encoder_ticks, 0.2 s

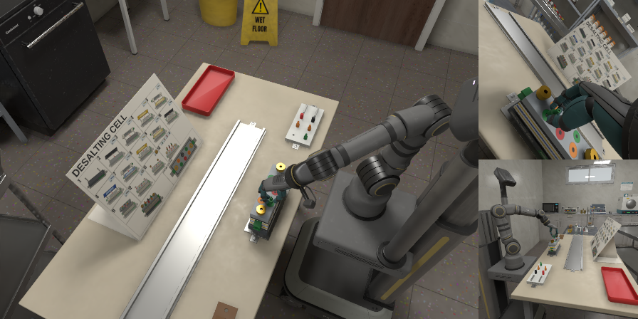R joints -37 -21 12 124 -26 49 51, 323 228 119, 2 0 -100, 98 17 2, 10, tips 13 28 104, 20 51 106, 5 49 105. Torso joints 386. Base. Camera 189 754 1033, 24 -54 -80, -92 -40 0
1628,1814,2179,3454,1757,2603,2630,10,13,28,104,20,51,106,5,49,105,386,0,0,2048

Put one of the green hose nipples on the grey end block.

1620,1801,2169,3424,1782,2645,2598,15,13,26,104,20,53,106,5,52,105,386,0,0,2048
